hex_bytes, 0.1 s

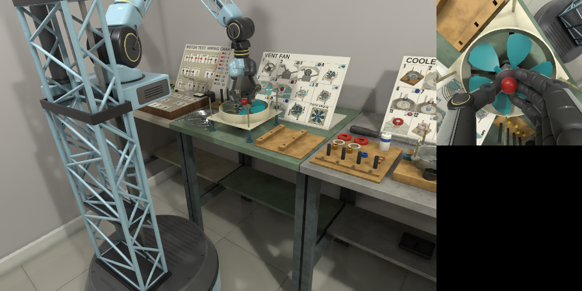R 75 394 1204, -1 100 0, -100 -1 -6, 28, tips 0 -27 176, 30 16 176, 0 25 178, -30 16 176. Camera 1322, -4 45 89, 100 8 0

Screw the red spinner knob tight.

8058028008027FD6CFCAE8007CC8008008398008008367FE800845800
